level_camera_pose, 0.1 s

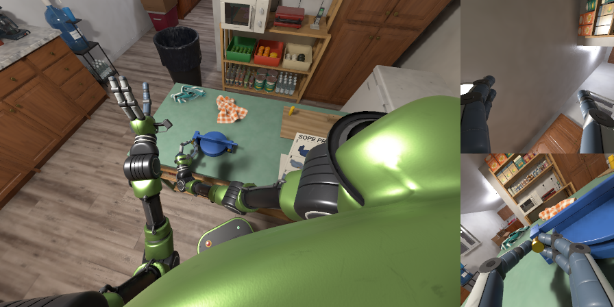R -220 746 494, 29 1 96, 82 51 -26, 9, tips 0 -15 145, 12 10 145, -12 12 145. L -271 283 384, -6 -76 64, -8 65 76, 126, tips 0 75 145, 12 -74 147, -12 -74 147. Base. Camera 818, 0 87 50, 100 0 0
R445686374529501596582551474009t500500500i500500500m500500500 L432571346494424564492565576126t500500500i500500500m500500500 B500500500

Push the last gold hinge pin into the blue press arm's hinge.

R446686376530501596582551474000t500526487i500474486m500480490
